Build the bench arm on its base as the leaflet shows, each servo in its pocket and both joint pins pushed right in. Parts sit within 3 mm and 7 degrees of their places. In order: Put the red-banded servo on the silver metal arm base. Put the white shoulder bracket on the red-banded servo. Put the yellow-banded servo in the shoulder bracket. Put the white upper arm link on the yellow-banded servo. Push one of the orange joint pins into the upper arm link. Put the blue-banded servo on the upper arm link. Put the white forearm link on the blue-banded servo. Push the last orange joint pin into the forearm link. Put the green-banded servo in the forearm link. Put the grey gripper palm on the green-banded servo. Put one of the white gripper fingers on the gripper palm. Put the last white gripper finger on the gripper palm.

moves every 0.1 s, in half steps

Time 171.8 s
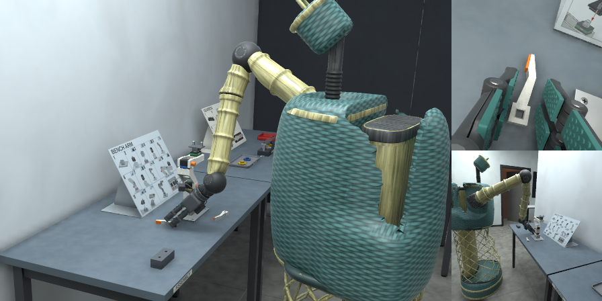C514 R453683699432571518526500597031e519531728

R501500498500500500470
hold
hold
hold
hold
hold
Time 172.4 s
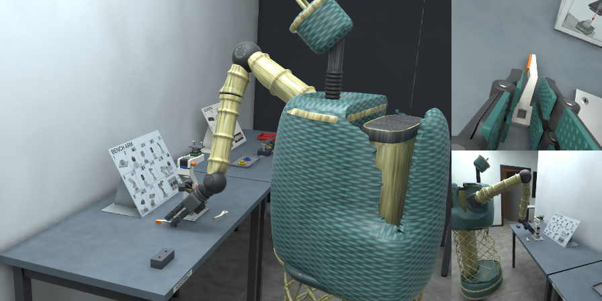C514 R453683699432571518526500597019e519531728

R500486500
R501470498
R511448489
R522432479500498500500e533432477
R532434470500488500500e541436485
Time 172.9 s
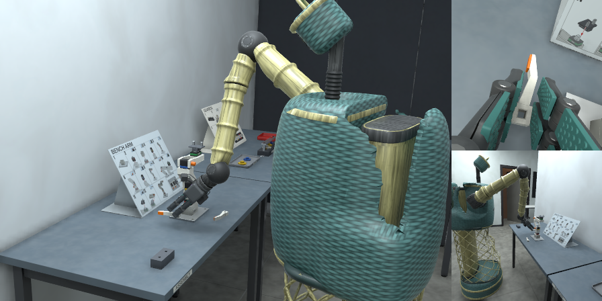C514 R456671696432571517524500597019e524521725

R534448466501476498500
R531460467500468500500
R529466471500462500500
R528468475498460499500
R525470476498460499500e568486539
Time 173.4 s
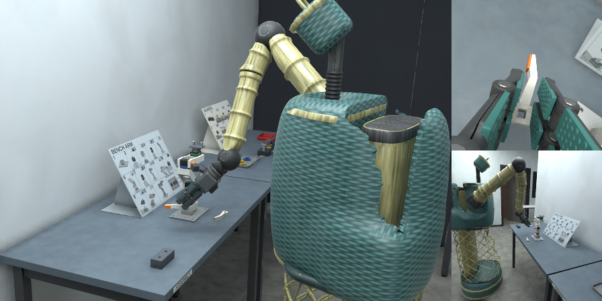C514 R464660688430572495493500600019e539512730

R523470477500462500500e565490536
R520470478500462500500e569496542
R522470479500460500500
R521472481500460500500
R520472484498462499500
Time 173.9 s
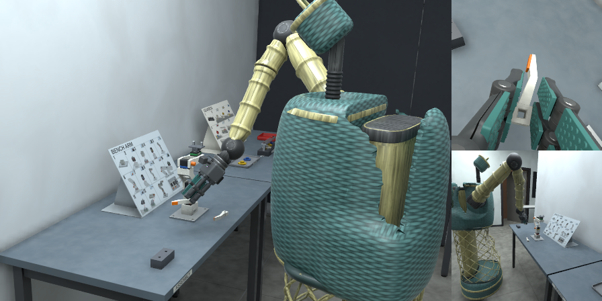C514 R470652682436572472459499591019e557510740

R518470484498462499500
R517470485500460500500
R516472487500460500500
R516472487500460500500
R515470491500462500500
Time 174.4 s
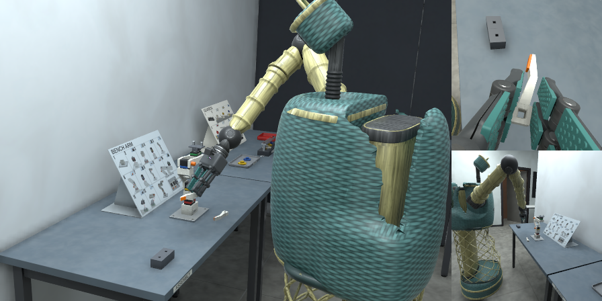C514 R475644679450572452429499571019e577520754

R514468493500462500500
R514470493499462497500e550572547
R512470498498460499500e539572542
R511470500500460500500e526560532
R509468499500462500500
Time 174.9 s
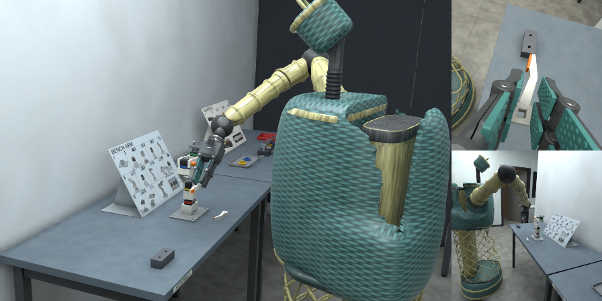C514 R479636678471573438409499541019e589536764

R507470499500462500500
R506470500498462499500
R505470504498462499500
R501470507500462500500
R501470507500462500500e472508499
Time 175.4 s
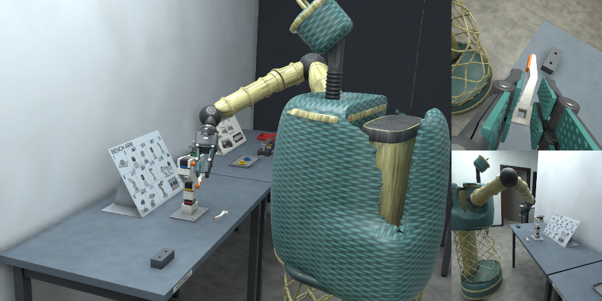C514 R481627679494573432400499507019e587541766

R501470509501462498500e470510500
R499472513501462498500
R498474514500462500500
R496474514500462500500
R496474514501462498500
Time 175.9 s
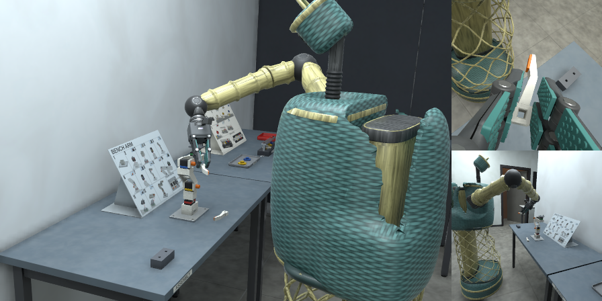C514 R481619683519573434404499471019e578542765

R496476516501462498500e455498488
R495478517500462500500e457500489
R494476519500462500500e456496486
R496478520503462499500e457494484
R496478520503462499500e459496485
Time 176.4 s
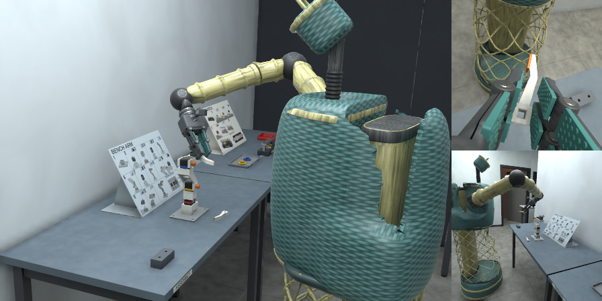C514 R480613688541573445420499440019e567541762

R495478522500462500500
R495480522500462500500
R496482524503462499500
R496482524503462499500
R496480524502462501500e468498484
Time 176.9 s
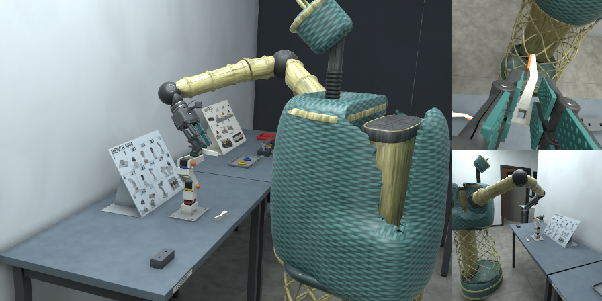C514 R479607695557573463446499416019e557539758

R496482526502462501500e469496485
R497484527501462498500e470470472
R497484527501462498500e472442458
R496482526502462501500e477432451
R497482529502460501500e480428448
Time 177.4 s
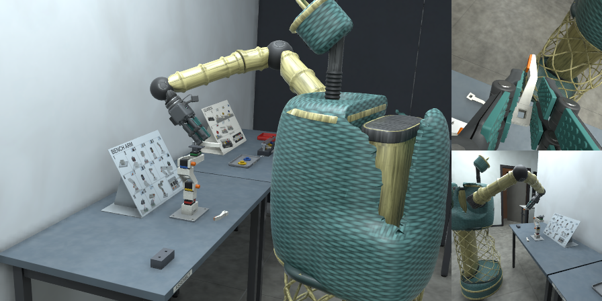C514 R478602703567573485479499402019e551529750

R498486532502460501500e484430446
R497488533502462501500e486432444
R497486533502462501500e489434443
R497484533502462501500e493434443
R497488533502462501500e494436441
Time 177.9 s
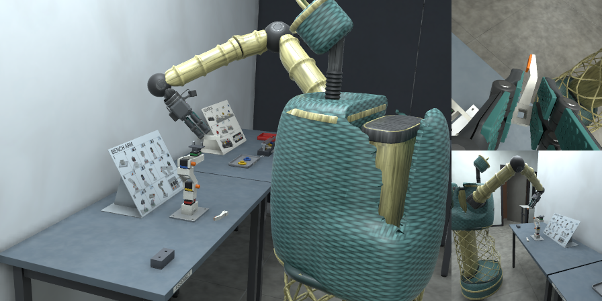C514 R478599712568573510515499401019e547512736

R497488533502462501500e497438440
R498488536501462503500e502438438
R498490536501460503500e506440438
R497490538502460501500e506444438
R496490540502462501500e513458458
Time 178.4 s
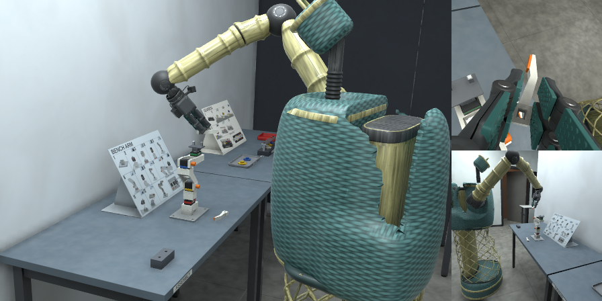C514 R477596722560573533549499413019e547496720

R498490540501462503500
R499492543501462503500
R499494543500462500500
R498494542500462500500
R497496544502462501500e538500522
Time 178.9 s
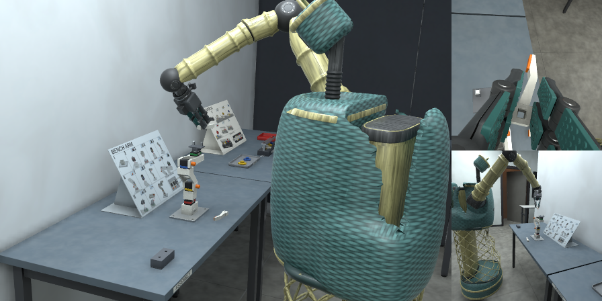C514 R476594734544573552576500435019e554493720

R498500547502462501500e540502528
R500510548500462500500e540504530
R499522545499462502500e535508530
R498542536500472500500e520516530
R499554528500482500500e502522527
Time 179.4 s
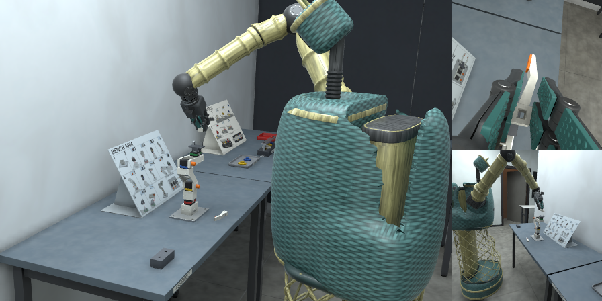C514 R476601745527573563592500462019e563495728

R498550516500490500500e493520517
R498536506e492514510
R501516498
hold
R501500498
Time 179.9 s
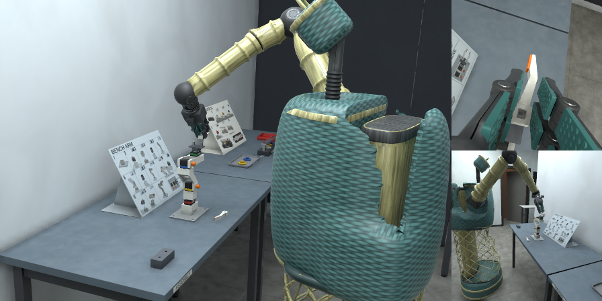C514 R476607747524573564593500464019e561498730

hold
R500502500
R503504499500502500500
R504508500
R504514502502502501500
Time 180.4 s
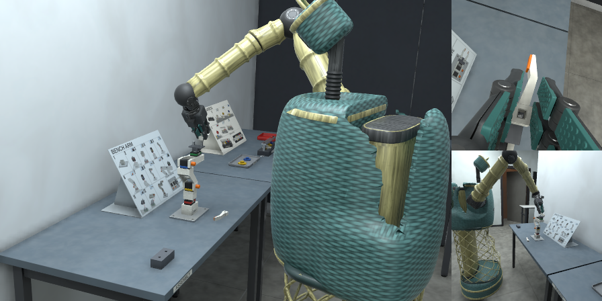C514 R477609747525573563593500463019e561499731

R502518501503502499500
R501518498
R499514497
R501510498
R500506500
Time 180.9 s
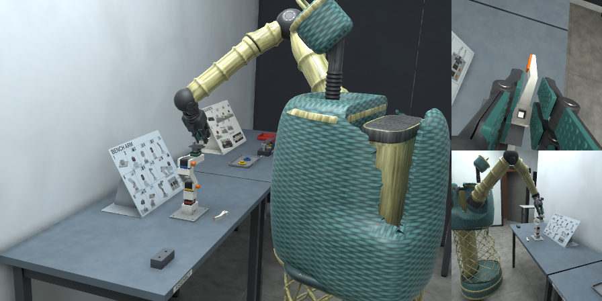C514 R477613747526572564593500463019e558500730

hold
R498500499
hold
hold
R501504498
R501508498
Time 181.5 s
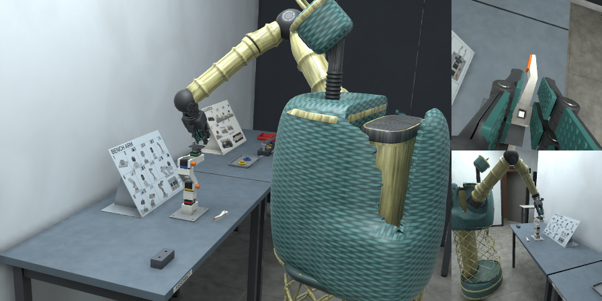C514 R477614747526572564593500463019e558500730

R498510499e497508507
R498508499
hold
hold
hold
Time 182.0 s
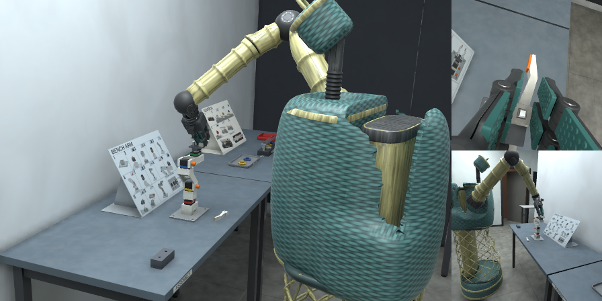C514 R477615747526572564593500463019e557501731

hold
hold
R500500500500500500510
R499498497
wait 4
R500500500
hold
hold
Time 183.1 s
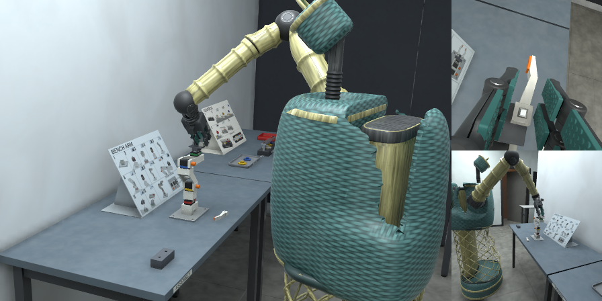C514 R477615747526572564593500463029e557501731

R498488495
R498476488
R508460475499502502500
R524452464497502501504e534474490
R554476460496504500500e547480502
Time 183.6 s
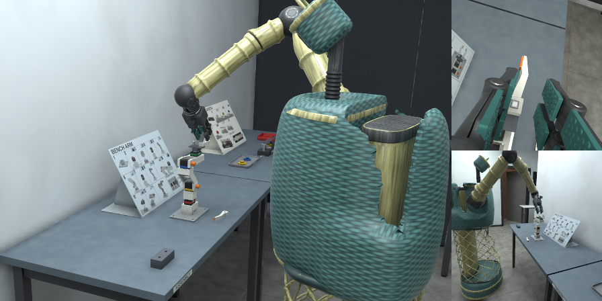C514 R479607742526573563593500462030e561497729

R580512460495504502510e552488511
R583546463493506501500e540502519
R572566467493508501500e520514524
R555584473492508503500e498528530
R539596479492508503500e481536531
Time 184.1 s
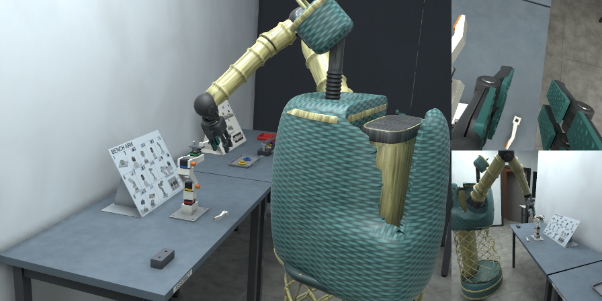C514 R498620733527577558590501457040e569498734

R525600487490508502500e467546532
R515604489490508502503e460554533
R506604492492506503500e456558532
R500604494491506505500e455562531
R499602497491506505500e455562529
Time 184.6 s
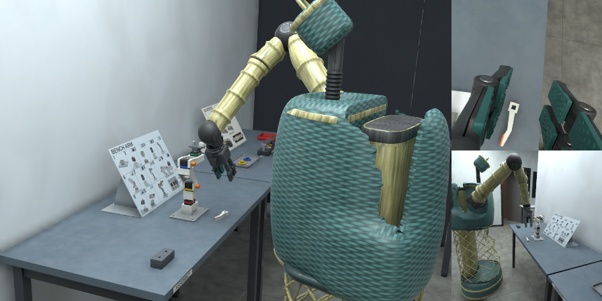C514 R501648730528582550587500451043e558513742

R501602498494506504500e456564527
R502596501494504504500e462564523
R503582503496502505500e472556521
R503558503497502503500e481540514
R505534504e490524509
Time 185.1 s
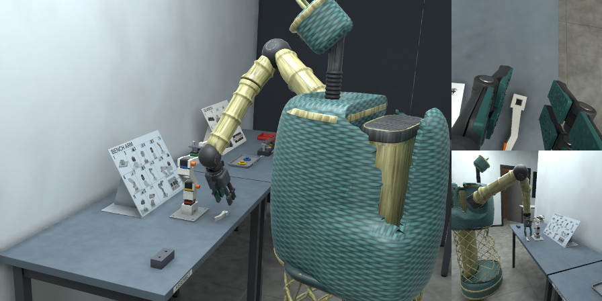C514 R502672731528585545585500448043e548528748

R501514503e495510502
Re499504502
hold
hold
R501506503
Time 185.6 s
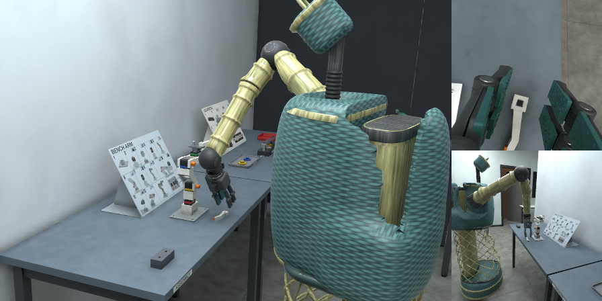C514 R502674731528585545585500448043e547530749

R500514504
R501526507501500498500
R503534508e485526505
R503534508e489526506
R502526505500498500487e491520505
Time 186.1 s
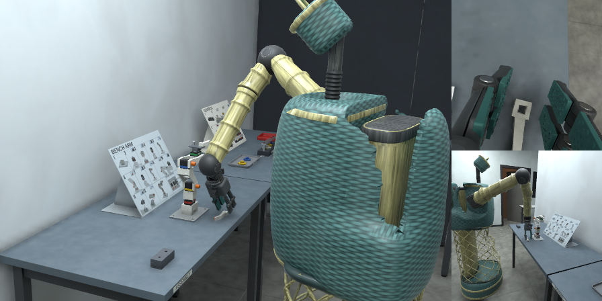C514 R502681733528585545585499448043e544535749

R501516503e494514504
R501508503
R500504500
hold
hold
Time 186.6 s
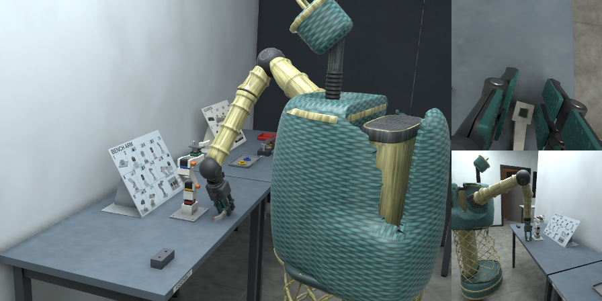C514 R503684733528585545586499448030e543537750

R500498500500500500470
hold
hold
hold
hold
hold
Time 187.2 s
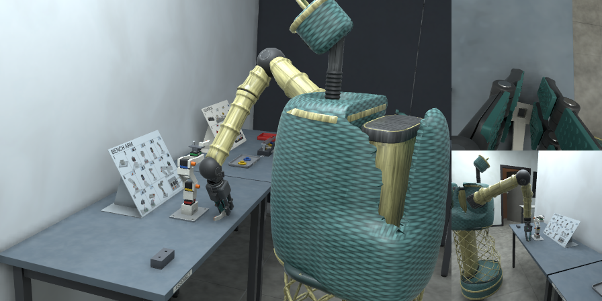C514 R503684734528585545586499448019e544537750

R500486500
R501468498
R501442498e530460495
R502420496500502500500e544448494
R504406491500512500500e548442490
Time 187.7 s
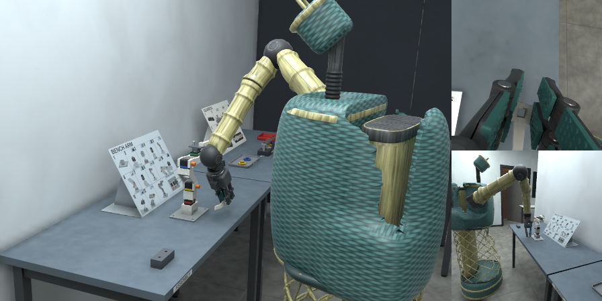C514 R503669733528585545585500447019e550528749

R508406486501522498500e545444486
R510416480501530498500e536454487
R511428479501536498500e529464488
R514436478501538498500e526470489
R514440478501540498500e526472489
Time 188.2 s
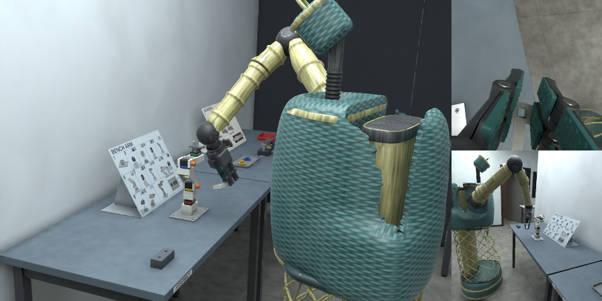C514 R506648728540585535565500424019e561516746

R513442479501540498500e525474491
R510442480501540498500e526478494
R511444485501540498500
R510448487499538497500
R510450487499538497500
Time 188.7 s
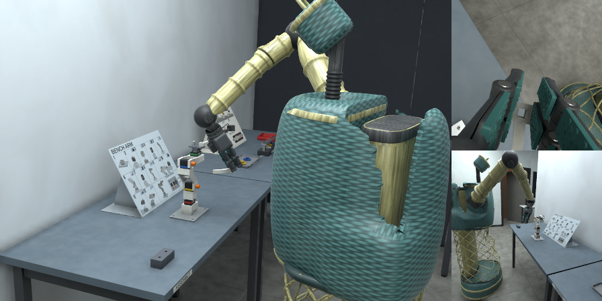C514 R509633723550584518534500406019e569509743

R509450489501540498500e533484499
R509448493500540500500
R510450496498538499500
R508452497499538497500
R507452499501538498500e536486498
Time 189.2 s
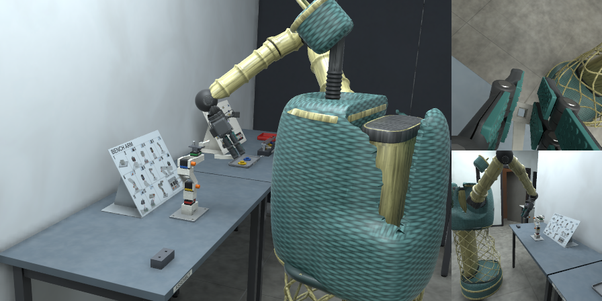C514 R512619722554584498497500400019e579504742

R506452502501538498500e541490500
R508452508500538500500
R506456511498538499500
R503456514498538499500
R503458519501538498500
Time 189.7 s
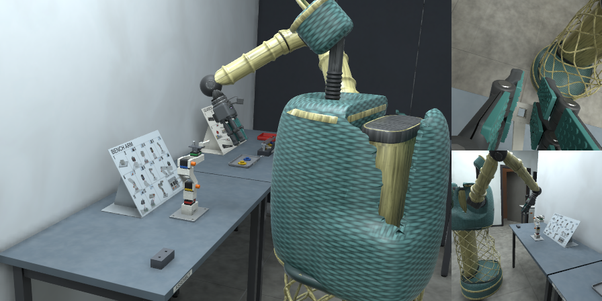C514 R513607725550584479462499408019e590501741

R504460521501538498500e539494501
R503462525500538500500e539500505
R500466530500536500500e536500502
R495468533498536499500
R491468533498538499500
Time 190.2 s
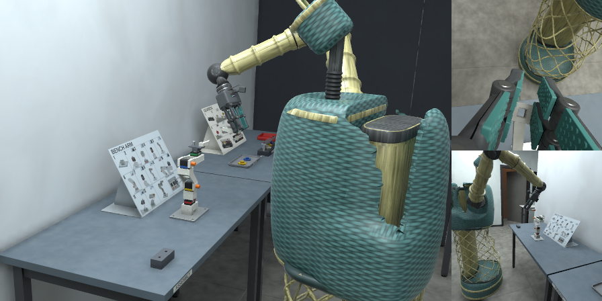C514 R513597733539584462432499427019e600500741

R482472532500538500500
R474476530500538500500
R466484529501538498500e497502503
R459490526500538500500
R454494522500538500500
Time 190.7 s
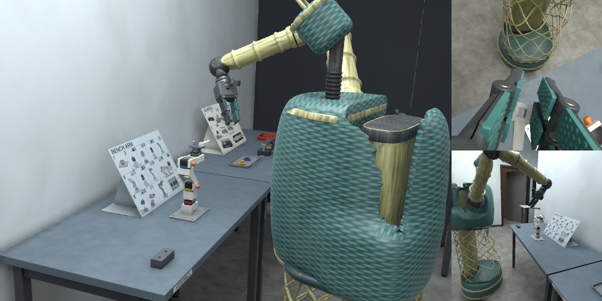C514 R505592741524584450410499456019e601500742

R452498517500538500500
R447502513499538502500
R446506510499538502500
R444510509500538500500e482504501
R442512508502538501500
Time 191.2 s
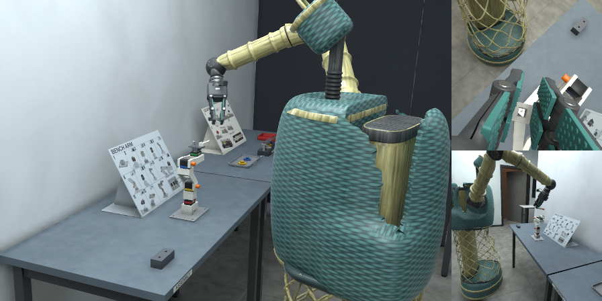C514 R490593745505583445400500491019e595500741

R439514505499538502500
R438514504499538502500
R434518503501538503500
R432522502501538503500
R437536500499536502500
